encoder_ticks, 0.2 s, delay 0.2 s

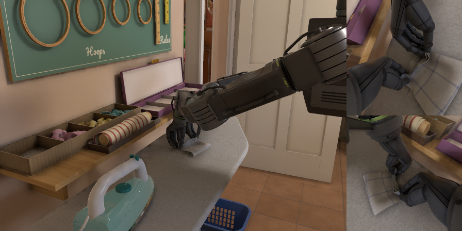R joints 56 41 -76 83 78 -50 23, 530 -126 911, -37 26 -89, 89 38 -26, 0, tips 14 38 102, 16 50 105, 3 49 105, -10 44 102, -24 45 92. L joints 59 4 -77 60 48 -64 24, 562 -47 895, -21 18 -96, -81 52 27, 0, tips 14 -38 102, 18 -48 106, 4 -46 104, -11 -42 102, -23 -44 92. Torso joints 834. Base. Camera 37 911 1366, 48 -82 -30, -87 -50 0
2685,2510,1183,2994,2938,1475,2313,0,14,38,102,16,50,105,3,49,105,-10,44,102,-24,45,92,2720,2091,1172,2728,2593,1319,2316,0,14,-38,102,18,-48,106,4,-46,104,-11,-42,102,-23,-44,92,834,0,0,2048

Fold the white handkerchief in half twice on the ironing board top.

2693,2470,1183,2944,2952,1466,2275,0,15,51,96,17,39,101,4,45,103,-10,44,102,-24,45,92,2713,2128,1174,2771,2592,1313,2318,0,15,-53,95,17,-36,101,3,-42,103,-11,-42,102,-24,-44,92,834,0,0,2048
